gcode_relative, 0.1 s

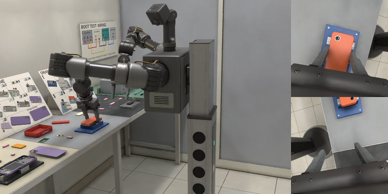R 372 -98 923, 3 34 -94, 99 -10 0, 80. L 453 96 852, -3 -34 -94, -99 11 -1, 57. Base. Camera -379 1645 1396, 31 -92 -24, -95 -32 -3

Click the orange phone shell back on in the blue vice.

T2 G91 G1 X0.1 Y-0.2 Z-1.8 A0.0 B0.0 C0.0 S40.1
